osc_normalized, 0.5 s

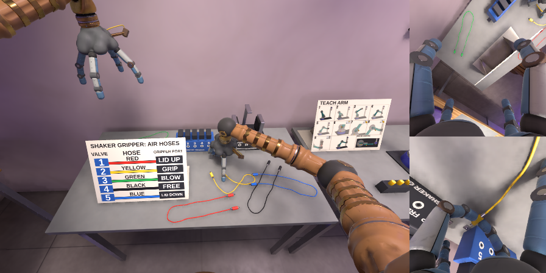R 742 -120 32, 26 -1 -97, 3 100 0, 9, tips 0 -14 163, 146 0 157, 0 15 164, -127 0 172. L 766 336 476, 0 0 -100, 0 -100 0, 195, tips 0 110 179, 110 0 179, 0 -110 179, -110 0 179. Base. Camera 120 -2 783, 72 -3 -70, -4 -100 0

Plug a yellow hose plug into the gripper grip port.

[0.008, -0.032, 0.261, 0.008, -0.075, 0.053, 1.00, 0.000, 0.000, 0.000, -0.049, 0.001, 0.033, 0.000, 0.000, 0.000, 0.000, 0.000, 0.000, -0.002, -0.002, 0.002, 0.000, 0.000, 0.000, -1.00, 0.000, 0.000, 0.000, 0.000, 0.000, 0.000, 0.000, 0.000, 0.000, 0.000, 0.000, 0.000, 0.000, 0.000, 0.000]
